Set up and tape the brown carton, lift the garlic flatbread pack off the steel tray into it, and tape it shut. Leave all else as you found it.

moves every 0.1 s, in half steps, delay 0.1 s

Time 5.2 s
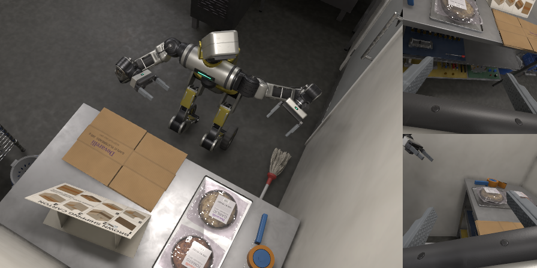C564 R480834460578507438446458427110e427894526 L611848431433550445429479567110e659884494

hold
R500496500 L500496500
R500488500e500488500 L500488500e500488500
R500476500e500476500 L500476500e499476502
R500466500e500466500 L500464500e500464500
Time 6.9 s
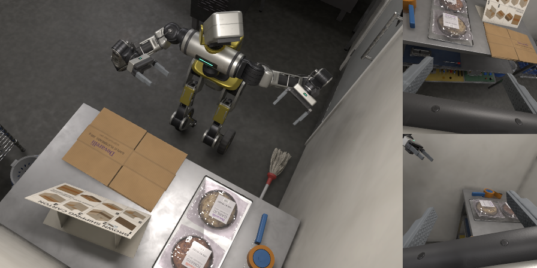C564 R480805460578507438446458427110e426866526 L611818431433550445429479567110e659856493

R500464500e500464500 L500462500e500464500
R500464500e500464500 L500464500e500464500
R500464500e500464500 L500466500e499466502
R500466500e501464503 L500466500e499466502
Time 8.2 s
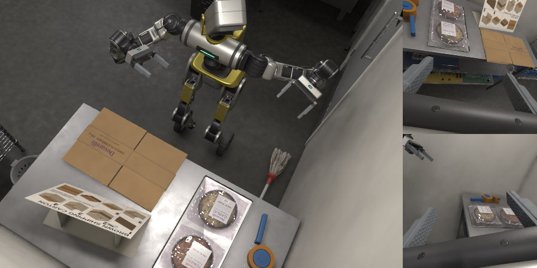C564 R480791460578507438446458427110e427851526 L611805431433550445429479567110e659841494

B524500504
B538500506
B549500507
B555501509
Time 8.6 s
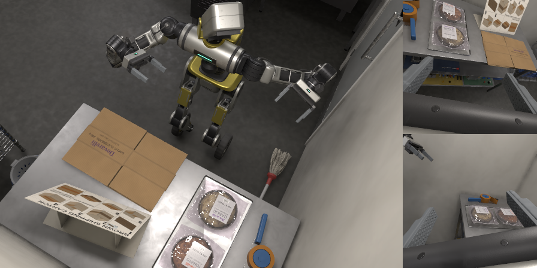C564 R476791451578507438446458427110e422851517 L608805424434550444428479566110e654841487

B557501509
B555500509
B549500508
B538500506
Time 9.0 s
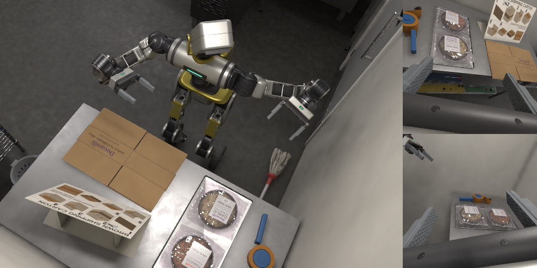C564 R466791427580507441448458425110e410851492 L599805403435550442426479564110e643841469

B525500504
B510500502
hold
hold
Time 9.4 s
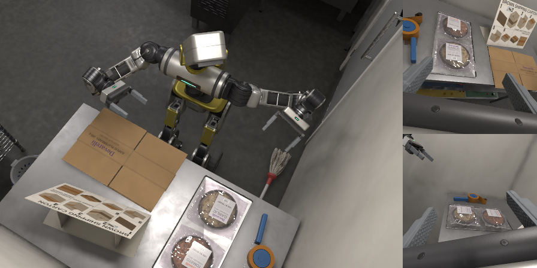C564 R461792415581507442449458425110e405851479 L594805393436550441425479563110e638841460

hold
hold
hold
hold
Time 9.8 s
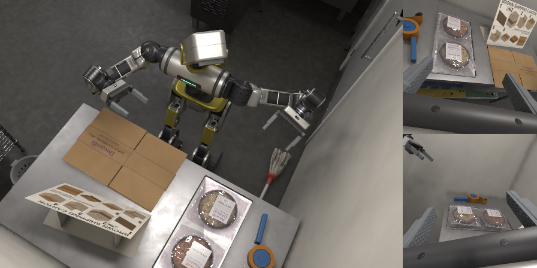C564 R462791416581507442449458425110e405851480 L595805394436550441425479563110e639841460

R464538509511508515484 L456526492499512487485
R426576516520514530467 L411554484499526476471
R409588520523516533500 L394562484499530471500
R412588519525516534483 L399562483500530470485
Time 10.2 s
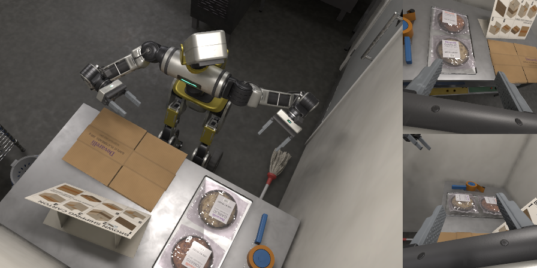C564 R454800418576520438450458424077e402850487 L585811392436555447430486570081e639840458

R413586520524516536500 L400562484498530469500e504462439
R411586521524516536481 L399562483497530471484e499458426
R408586522524516536500 L399562483497530471500e492452412
R410584523525516534482 L401562482495532470483
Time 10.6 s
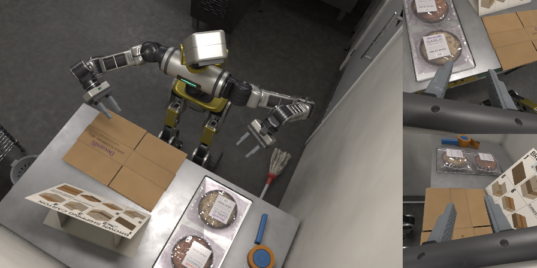C564 R434819422559550436452458423041e398847503 L562825388440570461447501585050e640831445

R410584523525516534500 L401562482493534469500
R407584524524518536490 L401562482493534469484
R407584524524518536500 L400562480493536469500
R409582525524516536495 L400560480491536470494
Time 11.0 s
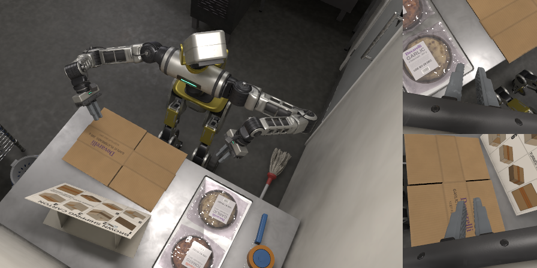C564 R413838427534573441453460422013e397844515 L541839385449582473471514595017e632820421

R409582525524516536500 L402560480489538469500
R409580527525518534494 L402560480488540471497e388476405
R409580527525518534500 L401560478488540471500e383482418
R413572526523516533500 L402558476486542472494
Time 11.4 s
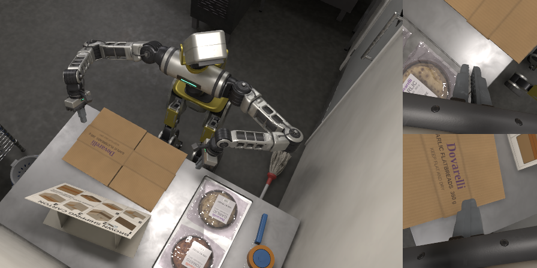C564 R393856433505589454453462420000e397840522 L519852380463591480504523597006e611814397

R447544517513508521500 L401560478486542472500
L407554478487540473500
R500500500 L443532487492524484500
L481510494497508497500
